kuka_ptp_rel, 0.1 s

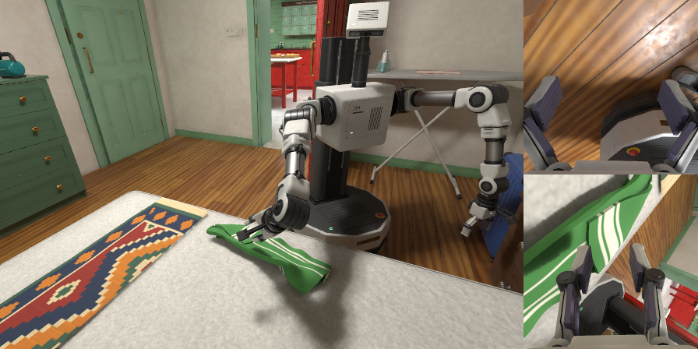R joints 106 34 42 -43 -97 49, 482 -651 618, -70 -23 -68, -64 -23 74, 39. L joints 107 0 90 0 -17 0, 563 248 407, 0 0 -100, 0 -100 0, 96. Torso joints 325. Camera 1101 -828 1122, -85 29 -45, 33 94 -3

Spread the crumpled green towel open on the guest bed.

R: PTP_REL {A1 -0.06, A2 -0.01, A3 -0.11, A4 0.03, A5 -0.04, A6 -0.05}
